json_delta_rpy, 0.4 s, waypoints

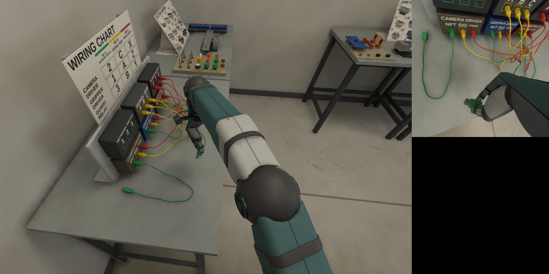R 233 592 140, -8 -59 -80, 10 80 -60, 1, tips 15 36 124, 16 59 125, 7 45 63. Base. Head 53 49. Camera -13 235 698, 40 52 -75, 79 -61 0

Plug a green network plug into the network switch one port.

{"arm": {"position": {"x": -0.2, "y": 0.3, "z": -0.2}, "grip": 0.00, "thumb": {"thumb_x": 4.9, "thumb_y": 36.1, "thumb_z": -19.4}, "index": {"index_x": 8.0, "index_y": -36.2, "index_z": -21.1}, "middle": {"middle_x": 0.0, "middle_y": 0.0, "middle_z": -0.1}}, "base": {"forward": -61.3, "left": 2.5, "turn_left": -4.9}}
